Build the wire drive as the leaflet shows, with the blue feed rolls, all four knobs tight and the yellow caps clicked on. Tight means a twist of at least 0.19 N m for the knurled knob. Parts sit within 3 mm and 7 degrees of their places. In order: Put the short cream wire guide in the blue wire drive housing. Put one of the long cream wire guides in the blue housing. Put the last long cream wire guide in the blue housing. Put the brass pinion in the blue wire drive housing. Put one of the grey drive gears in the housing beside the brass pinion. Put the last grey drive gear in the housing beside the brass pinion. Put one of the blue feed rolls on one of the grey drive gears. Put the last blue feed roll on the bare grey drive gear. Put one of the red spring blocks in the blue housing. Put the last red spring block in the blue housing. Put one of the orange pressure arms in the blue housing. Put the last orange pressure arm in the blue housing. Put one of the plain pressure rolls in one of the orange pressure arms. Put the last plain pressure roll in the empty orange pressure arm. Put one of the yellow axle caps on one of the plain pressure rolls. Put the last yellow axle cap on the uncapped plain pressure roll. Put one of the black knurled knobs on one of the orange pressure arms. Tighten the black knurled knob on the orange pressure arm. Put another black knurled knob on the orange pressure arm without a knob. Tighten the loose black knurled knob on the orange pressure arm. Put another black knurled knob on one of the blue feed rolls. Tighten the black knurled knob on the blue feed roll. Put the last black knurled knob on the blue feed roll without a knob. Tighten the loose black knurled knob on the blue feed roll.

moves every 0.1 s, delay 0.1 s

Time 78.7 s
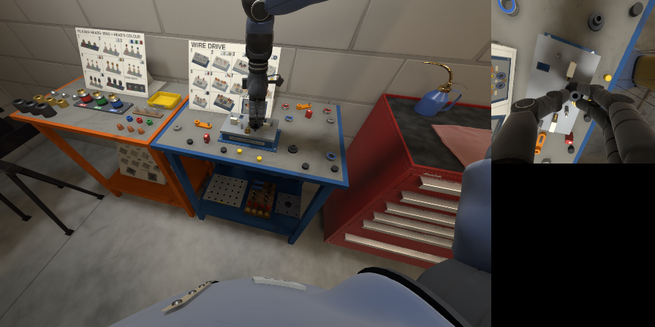C551 R510606389500600494499494400009t500483676i515516678m485515677e603482349

R498507498
R498509499
R499509499
R499506499
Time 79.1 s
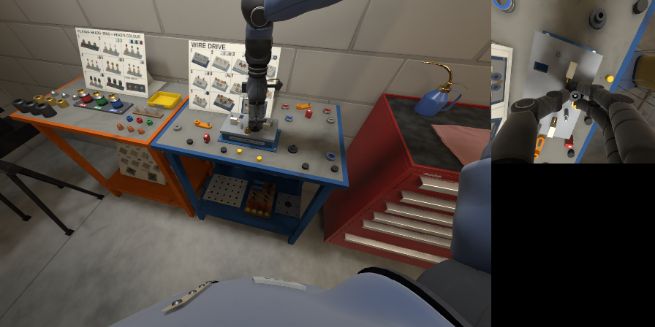C551 R510609388500600494499494400009t500483676i515516678m485515677e603484350

R499504499
R499502499
hold
Rt500508498i500491497m500493498
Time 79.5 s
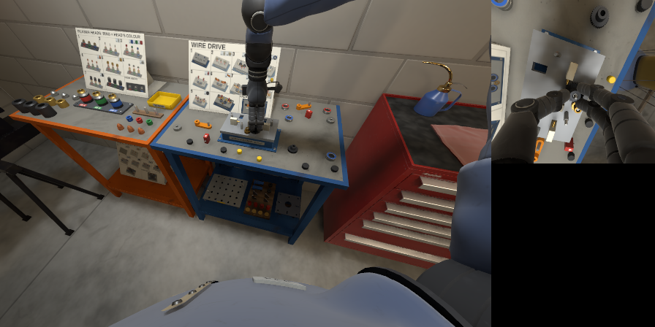C551 R510611389500600494499494400009t500483676i515516678m485515677e603485351

hold
Rt500506498i500493498m500495498
Rt500502499i500498499m500498499
Rt500499500i500501500m500501500
Rt500498500i500502500m500502500
Rt500497500i500503500m500503500
Rt500496500i500504500m500504500
Rt500494499i500506500m500507500
Rt500495500i500507500m500508501
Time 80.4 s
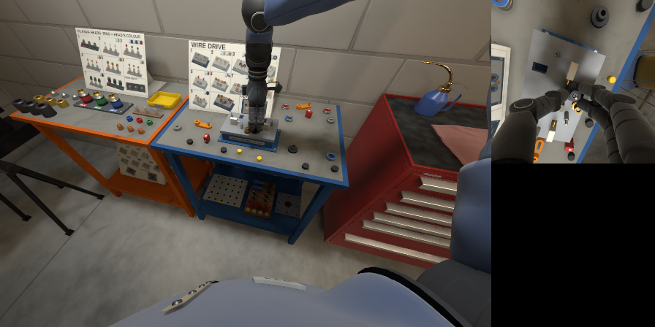C551 R510611389500600494499494400016t500480677i515519678m485518677e603485351

Rt500497500i500506500m500507501
Rm500502500
R500499499i500499500m500499500
hold
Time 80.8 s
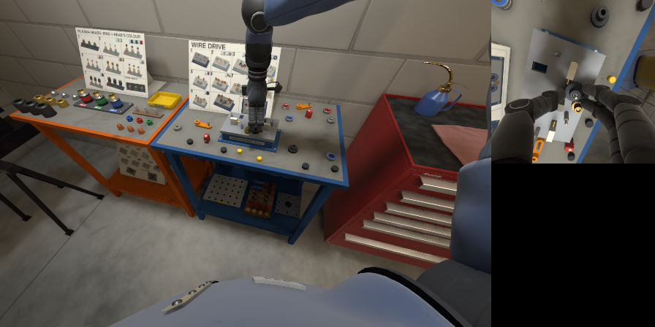C551 R510611389500600494499494400027t500476677i515526678m485526678e603485351

hold
Rm500499500
hold
R499498499
R499494499
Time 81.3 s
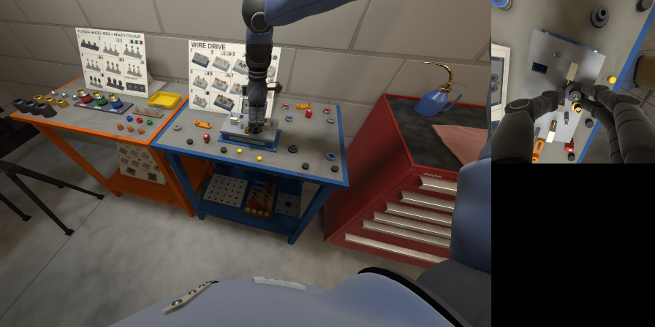C551 R510611389500600494499494400026t500475677i515524678m485524678e603485351

R500488498
R506480496500501500500
R515475494500503500500t500497500i500503500m500503500e516488486
R529479489500505500500e529491481
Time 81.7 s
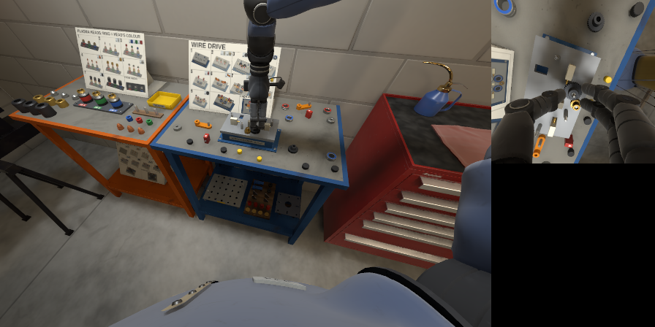C551 R512606388499600494498494400026t500475677i515524678m485524678e605483349

R541489483500508500500t500497500e541499478
R553498481500510500500e551507475
R558504480500511499500e554511474
R552516481500510499500e548518479
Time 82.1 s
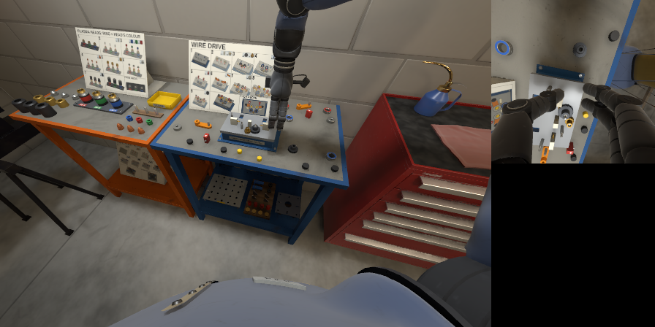C551 R528602382498600494488494401031t500472677i515527678m485526678e622481339

R541528484500509499500e537523487
R529533489500506499500e526524494
R518528493500504499500e517520499
R509519496e509515502
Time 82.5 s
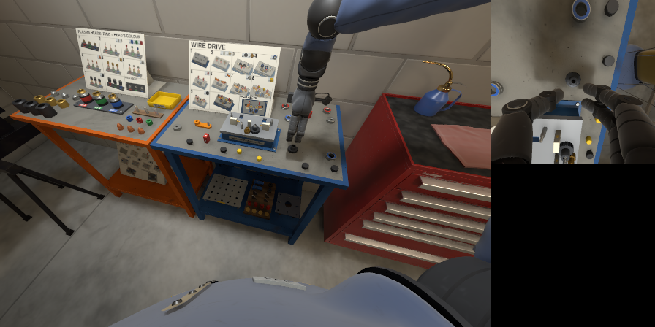C551 R547614376498600495475495403032t500472677i515527678m485526678e638489333

R502511498e504508502
R499505498
hold
hold
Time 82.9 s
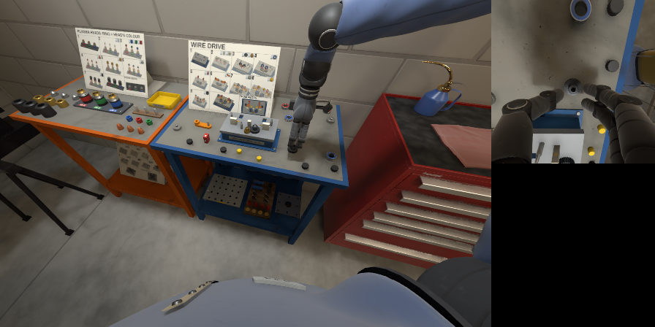C551 R549618375498600495474495404032t500472677i515527678m485526678e640493333

hold
R499501500t500505500i500496500m500495500
R499504500
R499506500t500505500i500496500m500495500
R500507499t500505500i500496500m500495500
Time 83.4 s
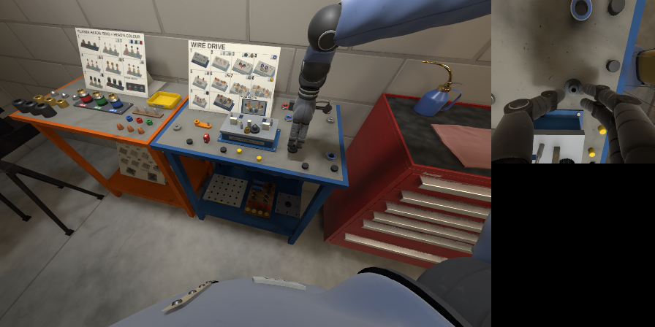C551 R549619376499600495474495404026t500475677i515524678m485523678e640493334

R500507499i500496500m500496500
R499507499i500496500
R499507499t500503499i500498500m500498500
R499506499t500501500i500498500m500499500
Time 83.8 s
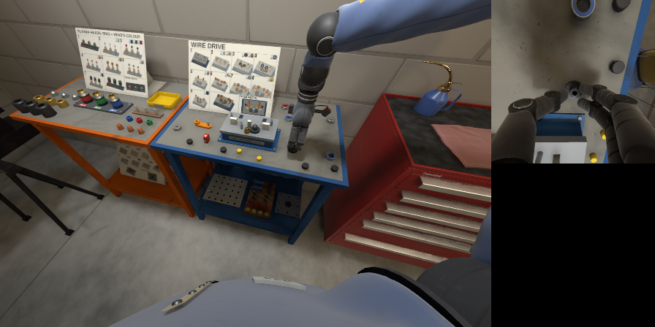C551 R549622376499600495474495404017t500480677i515520678m485519678e640495335

R499504499
R499502499t500499500
R499501498
R499501498
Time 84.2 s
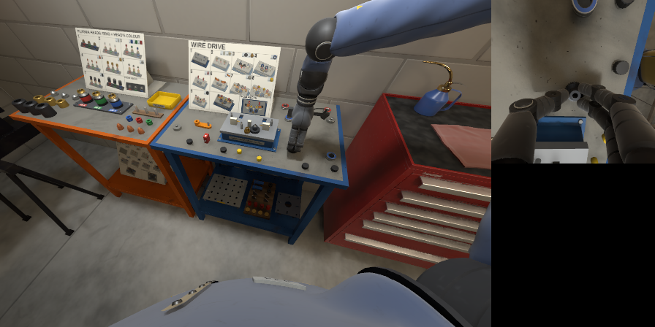C551 R549625376499600495474495404014t500481677i515518678m485518678e640497336

R499501499
R500501499
Rt500504500i500496500m500496500
hold
Rt500499500i500496500m500496500
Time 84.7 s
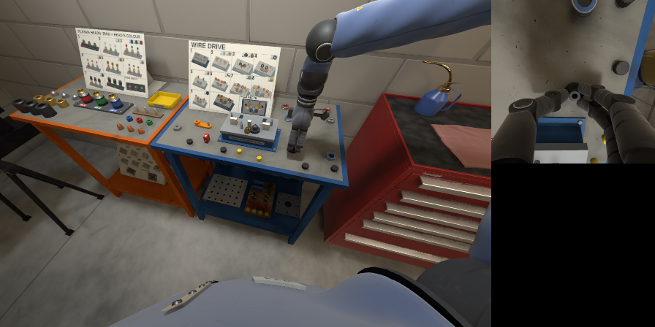C551 R549626376498600495474495404013t500481677i515517678m485517678e640497336

Rt500501500i500501500m500499500
Rt500505498i500498499m500497499
Rt500510497i500496498m500495498
Rt500511496i500493498m500493498
Rm500493498
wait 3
R499498499
R499495498
R498489498e502494496
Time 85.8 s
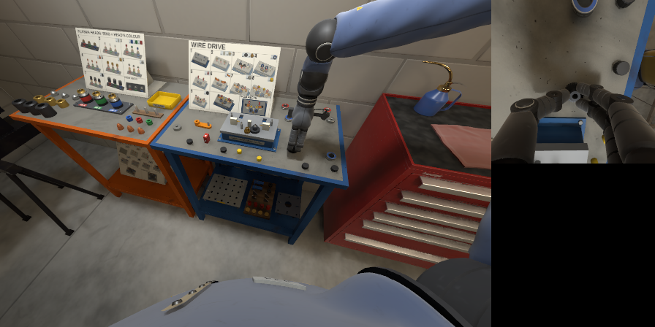C551 R549626376498600495474495404010t500483676i515515678m485516678e640497336

R498482498e502491494
R497476499e502489493
R498474501e502489493
R499478501500500500500e502492494
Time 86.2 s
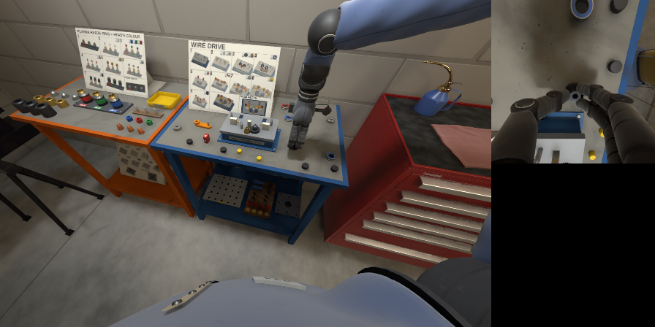C551 R549620375498600495474495404010t500483676i515515678m485516678e640494334

R499485500e502497496
Re501499498
R499497499
hold
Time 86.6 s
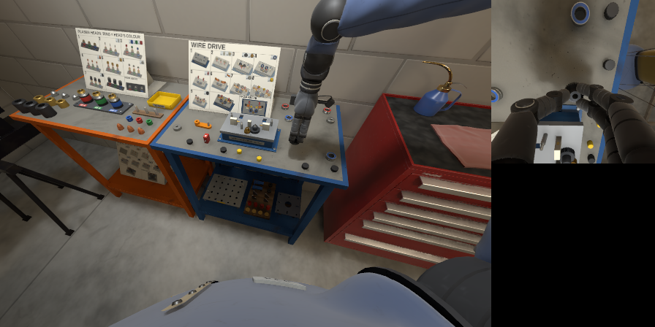C551 R549614376498600495474495404010t500483676i515515678m485516678e640491332

hold
R493493501500501500500
R485487505500502500500
R469476511500504500500
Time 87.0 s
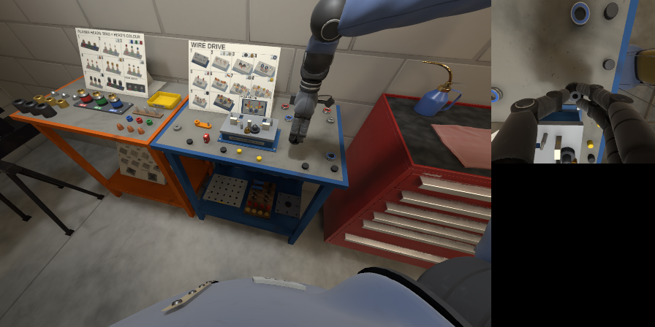C551 R548613376498600495473495404010t500483676i515515678m485516678e639490332

R455468514500506500500e465483516
R445468515500508500500e456481519
R441475515500509500500e453487522
R440486516500509500500e452495525
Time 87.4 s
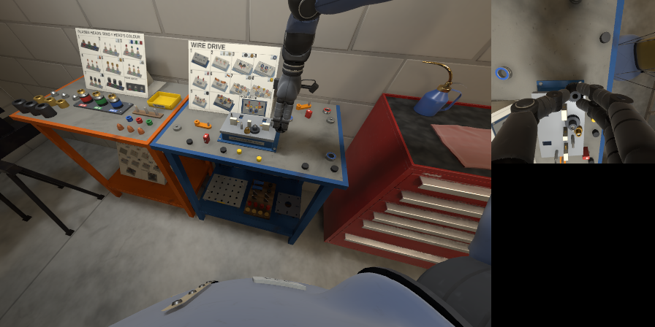C551 R534603381498600495467495406010t500483676i515515678m485516678e625483338

R442495517500509500500e452501526
R448499515500508501500e457504523
R455499511500507501500e465505518
R468500506500505501500e476505512
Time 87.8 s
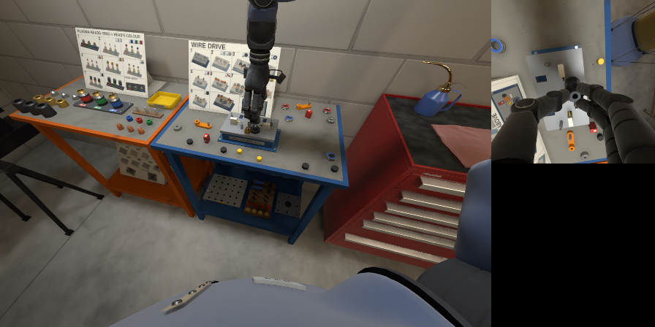C551 R510599388498600495455494411010t500483676i515515678m485516678e605481348

R479502502
R490504500501501501500
R496506500
R499505500
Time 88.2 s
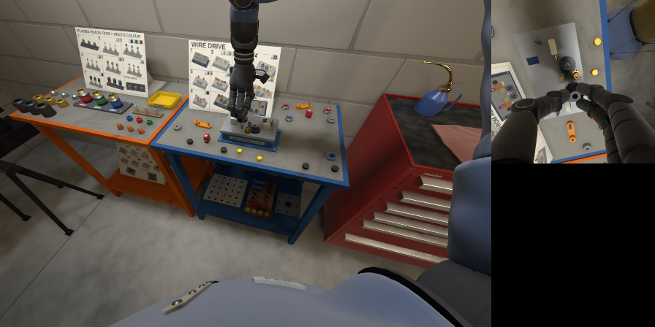C551 R498600391497600495450494414010t500483676i515515678m485516678e597482352

hold
hold
hold
R499499500t500508497m500492497
R499500501
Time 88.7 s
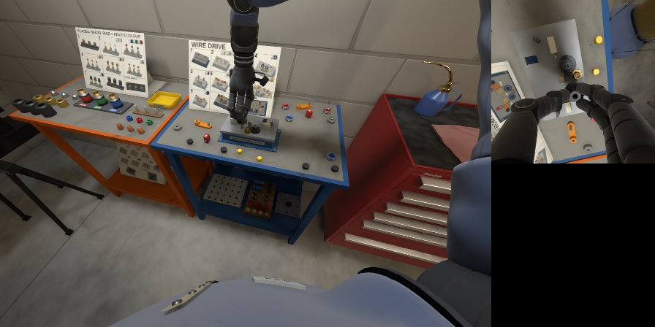C551 R498602391496600495450494414010t500483676i515515678m485516678e597483352

R499501501
R499501500
R498502500
R498503499
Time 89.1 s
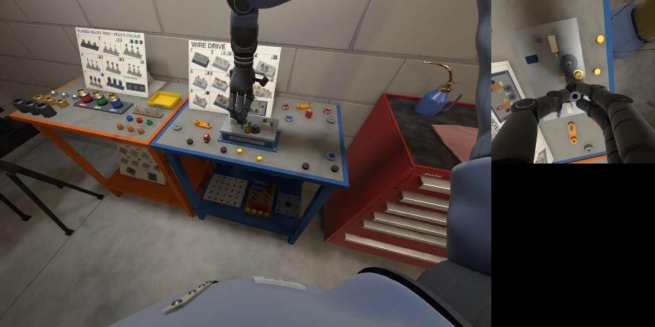C551 R498602392496600495450494414010t500483676i515515678m485516678e596484353

R499503499
R500503499
hold
R500501499
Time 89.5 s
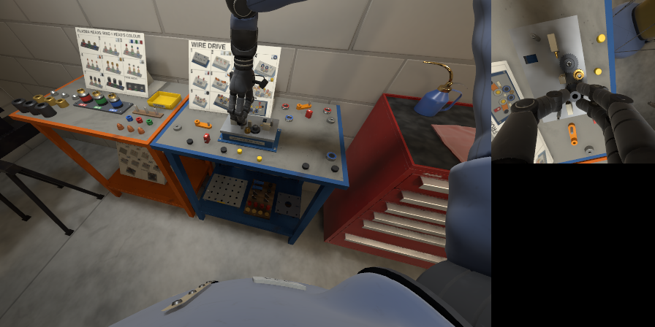C551 R498604392496600495450494414010t500483676i515515678m485516678e596485354

R499501499
R499502499
R499503499
R500506500
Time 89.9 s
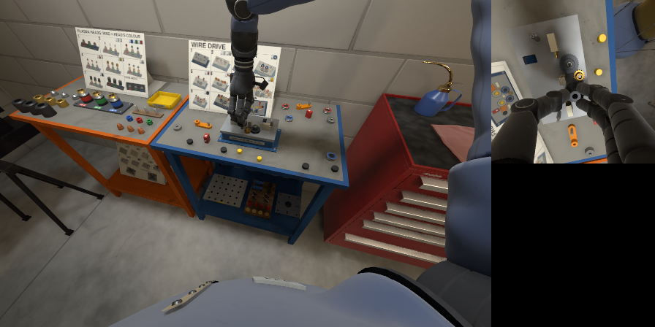C551 R498605392496600495450494414010t500483676i515515678m485516678e596486354

R500510500
R500511500500500500500
R499509500
R499506500
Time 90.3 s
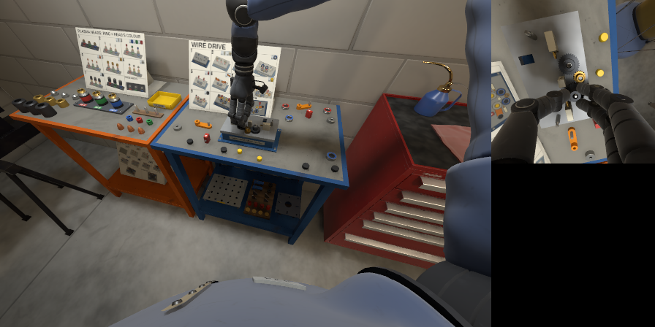C551 R498609392496600494450493414009t500484676i515515678m485516678e596488355

hold
hold
hold
Rt500504499i500496499m500496499
Rt500499500i500499500m500499500
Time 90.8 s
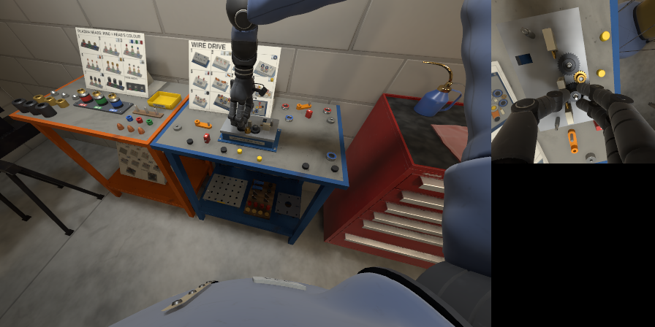C551 R498611392496600494450493414009t500484676i515515678m485516678e596489356

Rt500498500i500501500m500501500
Rt500497500i500503500m500503500
Rt500496500i500504500m500504500
Rt500494500i500506500m500506500
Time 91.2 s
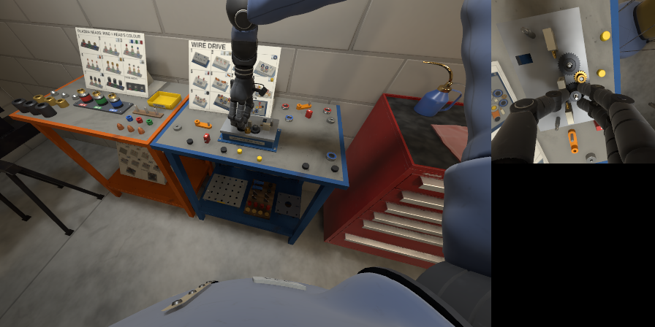C551 R498611392496600494450493414013t500482676i515517678m485519678e596489356

Ri500507500m500506500
Ri500506500m500505500
Rt500498500m500504500
Rt500499500i500501500m500501500
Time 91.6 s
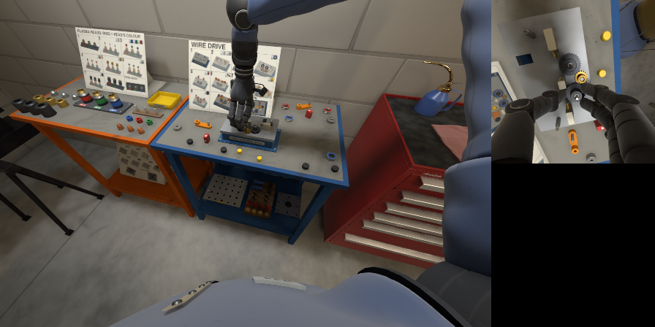C551 R498611392496600495450493414025t500476676i515524678m485524678e596489356

R499499499i500499500m500498500
Ri500498500
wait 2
R499494498
R499487498e499493497
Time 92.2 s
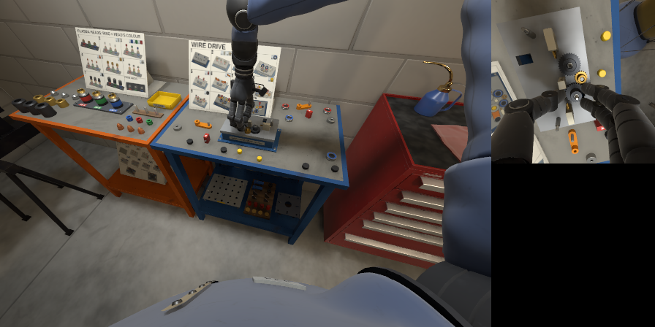C551 R498611392496600495450493414026t500475677i515524678m485524678e596489356

R501479500e500487493
R505474503500499500500
R516480509500498499500
R528488516501497499500t500496500i500504500m500504500
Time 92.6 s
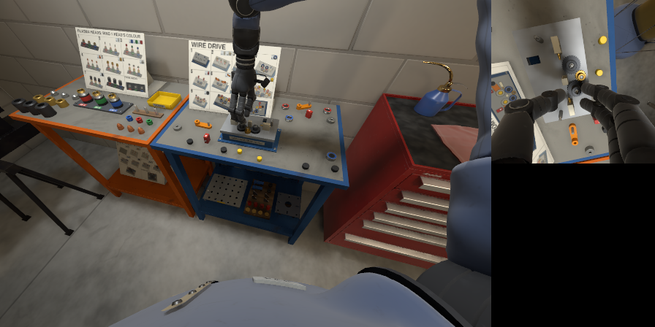C551 R500602393496600495451493413026t500475677i515524678m485524678e597484353

R541495525501496499500t500487500i500513500m500512500
R551496531502494499500m500512500e525499490
R555497532502493499500e525499489
R556499530502494499500e525501489
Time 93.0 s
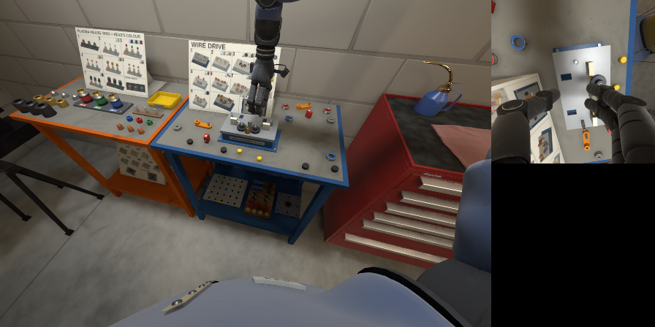C551 R518601405497600496457495410048t500464677i515534678m485534678e606483349

R556505530502494498500e523506492
R554512532503494498500e519509496
R548524529503494498500e516515501
R541533524502495499500e518528506
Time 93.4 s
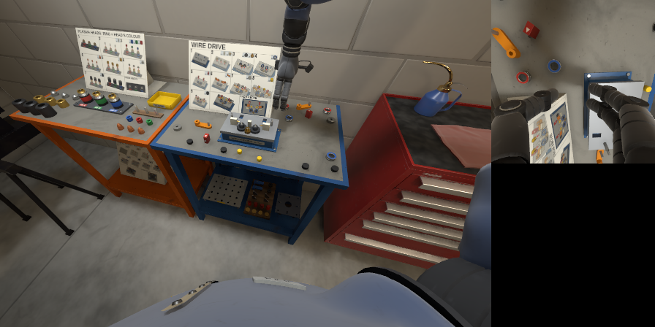C551 R539603417498600498464497407051t500462677i515536678m485536678e616485345

R530535517502497499500e518537510
R519532511502498499500
R508522504
R500512500
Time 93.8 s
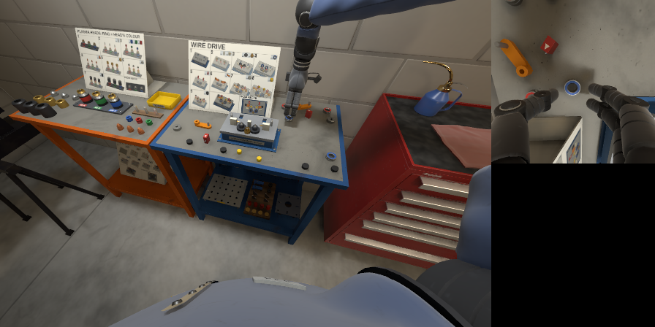C551 R553619425499600499470499405051t500462677i515536678m485536678e622496347

R498503498
hold
R499499499
hold
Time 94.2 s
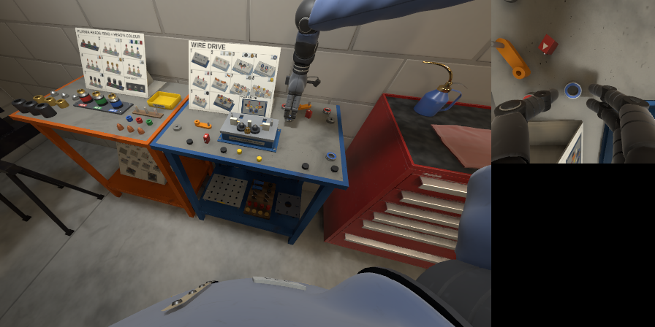C551 R553621425500600500470500405051t500462677i515536678m485536678e623498348

R499500499
R499504499
R499509499
R499513500
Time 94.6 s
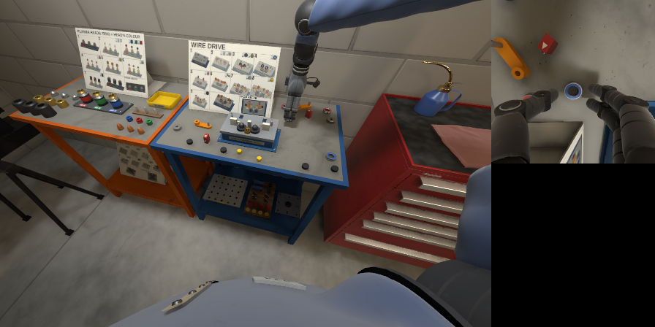C551 R553623425500600500470500405051t500462677i515536678m485536678e623498348

R499514501
R498509501
R498504500
R498501499
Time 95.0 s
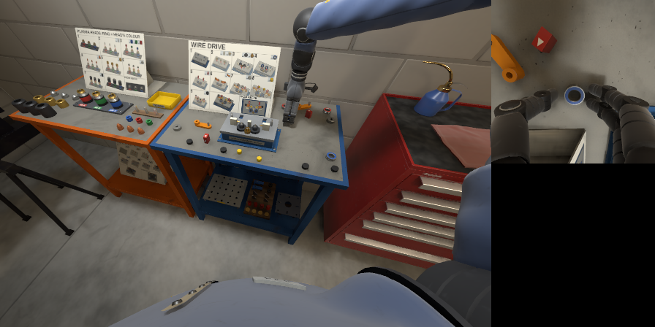C551 R553628426500600500470500405051t500462677i515536678m485536678e622502350

hold
R499500499t500504500i500496500m500496500
Rt500505500i500495500m500495500
Rt500505500
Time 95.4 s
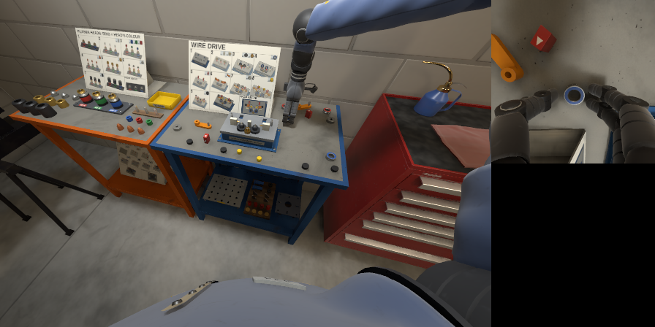C551 R553628426499600500470500405048t500464677i515535678m485535678e622502350

Rt500505500i500495500m500495500
Rt500505500i500495500m500495500
Rt500505500m500495500
Rt500505500i500495500m500495500
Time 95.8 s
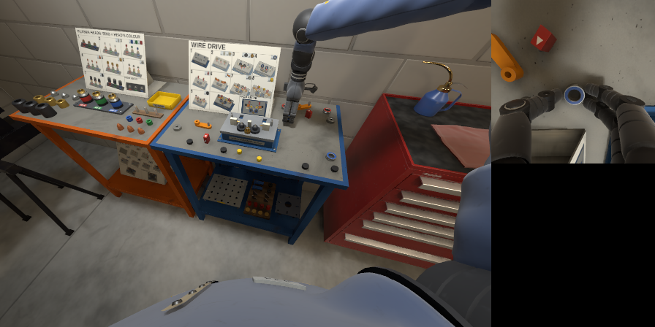C551 R553628426499600500470500405037t500470677i515529678m485529678e622502350

Rt500505500i500495500m500495500
Rt500505500m500495500
R499500499t500501500i500499500m500499500
Rt500506498i500496499m500497499
R499500499t500511496i500492497m500492497
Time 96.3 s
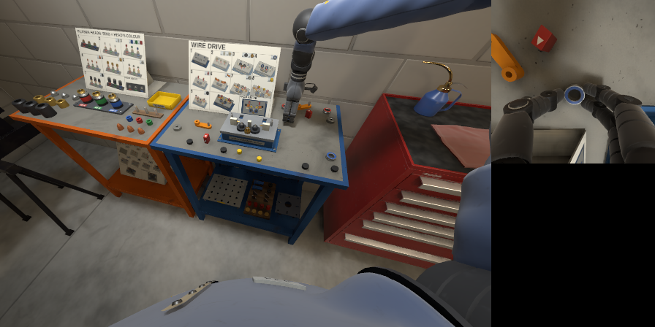C551 R553628426500600500470500405030t500473677i515527678m485526678e622502350

R499498499t500515494i500489496m500489496
R500494500t500514495
R500487499t500514495i500489497
R499481499
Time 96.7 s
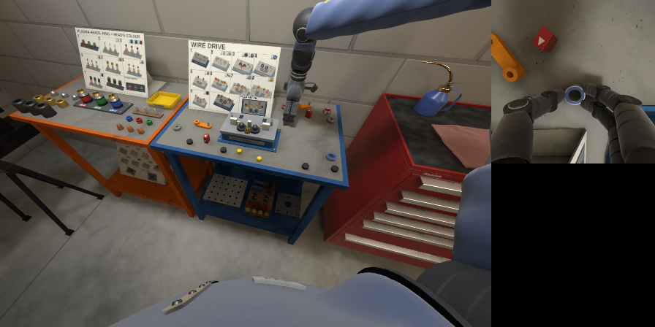C551 R553628426500600500470500405028t500475676i515526677m485525677e622502350

R498475499e496488497
R498473500
R498477500
R499485500
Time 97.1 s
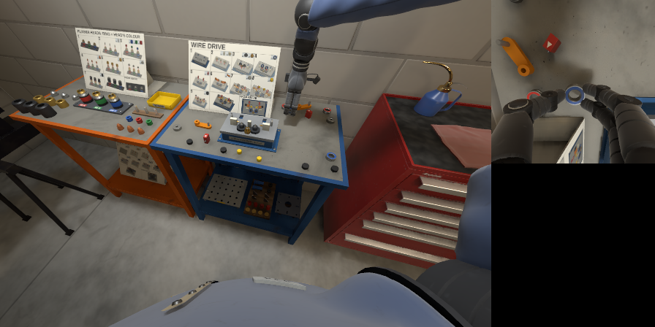C551 R553618426499600500470500405028t500475676i515526678m485525677e622497348

hold
R499496500
hold
hold
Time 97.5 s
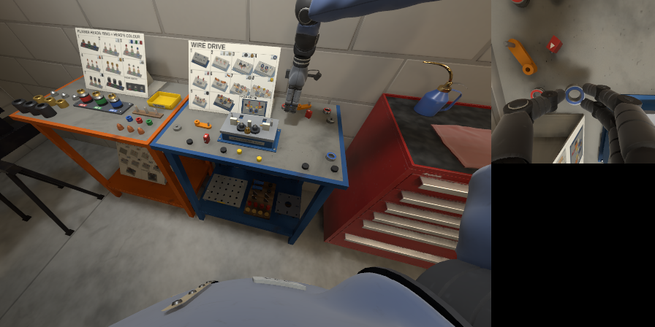C551 R553615427500600500470500405028t500475676i515526678m485525677e621495347

hold
hold
R499498498
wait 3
R494493494500499500500
R487486487500497500500
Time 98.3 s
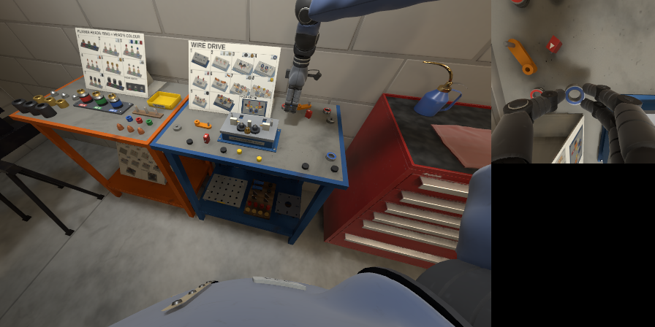C551 R553615426500600500470500405028t500475676i515526678m485525677e622495347

R475476476500495500500
R465469467499494499500
R455468460499493499500e484479497
R448473455499492500500e481480499
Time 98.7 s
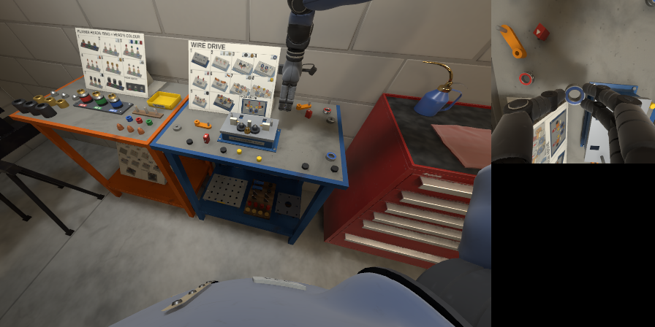C551 R541605416500600500477500403027t500475676i515526678m485525677e620490345

R446483454499492500500e480486502
R448492455498492500500e478492506
R454499460498493500500e479497508
R462502466498494501500e482499508
